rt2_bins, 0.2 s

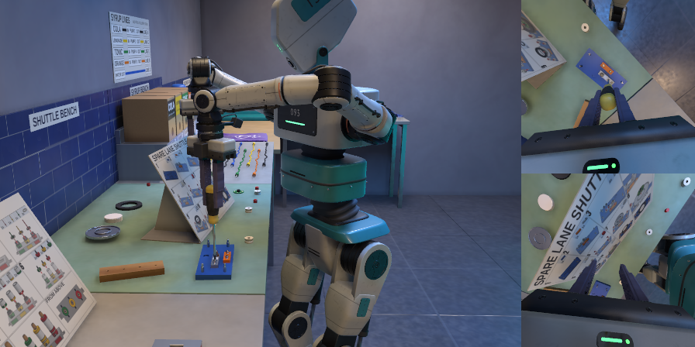R 380 -170 250, 0 1 -100, -97 26 0, 54. L 497 131 185, 0 0 -100, -32 95 1, 29. Base. Camera 1031 1238 565, -51 -83 -24, -85 52 -1

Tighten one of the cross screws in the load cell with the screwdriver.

0 128 128 128 128 128 128 147 127 128 129 128 127 40 255 128 128 128
